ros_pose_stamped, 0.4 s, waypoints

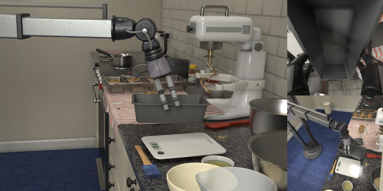R 960 532 116, 28 20 -94, -58 81 0, 123, tips 18 -72 146, 18 68 147, -18 69 147, -18 -71 147. Camera 1545 -499 426, -54 81 -24, 83 56 2
pose: {position: {x: 0.9605, y: 0.5319, z: 0.1156}, orientation: {x: -0.301, y: 0.937, z: 0.054, w: 0.167}}
gripper: {position: 0.1234}
thumb: {thumb_x: 0.0184, thumb_y: -0.0716, thumb_z: 0.1462}
index: {index_x: 0.0184, index_y: 0.0677, index_z: 0.1471}
middle: {middle_x: -0.0184, middle_y: 0.0688, middle_z: 0.1473}
ring: {ring_x: -0.0184, ring_y: -0.0708, ring_z: 0.1466}

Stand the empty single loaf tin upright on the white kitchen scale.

pose: {position: {x: 1.0016, y: 0.5026, z: 0.1159}, orientation: {x: -0.080, y: 0.981, z: 0.011, w: 0.176}}
gripper: {position: 0.1082}
thumb: {thumb_x: 0.0184, thumb_y: -0.0483, thumb_z: 0.1511}
index: {index_x: 0.0184, index_y: 0.0297, index_z: 0.1511}
middle: {middle_x: -0.0184, middle_y: 0.0268, middle_z: 0.1503}
ring: {ring_x: -0.0184, ring_y: -0.0248, ring_z: 0.1506}
